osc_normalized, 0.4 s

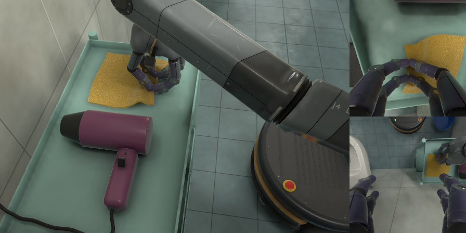R 730 -11 1101, 0 0 -100, 0 100 0, 151, tips 22 -87 176, 22 87 176, -22 87 176, -22 -87 176. L 657 213 822, 10 -1 -99, 99 -7 10, 0, tips 22 10 173, 22 -4 170, -22 -6 171, -22 8 172. Camera 538 698 1356, 9 -58 -81, -99 -15 -1

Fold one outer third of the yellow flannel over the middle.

[0.000, 0.000, 0.000, 0.000, 0.000, 0.000, -1.00, 0.000, 0.000, 0.000, 0.000, 0.000, 0.000, 0.000, 0.000, 0.000, 0.000, 0.000, 0.000, 0.022, 0.003, 0.002, 0.001, -0.041, 0.000, 1.00, 0.000, -0.043, -0.022, 0.000, 0.061, -0.032, 0.000, 0.058, -0.037, 0.000, -0.061, -0.036]
